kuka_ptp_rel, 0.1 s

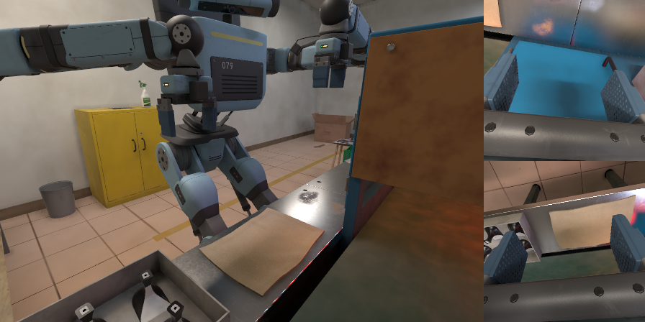R joints 19 80 -22 136 -98 95 -131, 369 -408 986, 0 0 -100, 0 100 0, 94. L joints 90 11 -82 98 -89 98 -93, 509 -46 1079, 0 0 -100, 0 100 0, 94. Torso joints 280. Camera 794 -700 1060, -65 70 -29, 73 68 -1

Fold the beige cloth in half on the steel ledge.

R: GRIP(54.0)
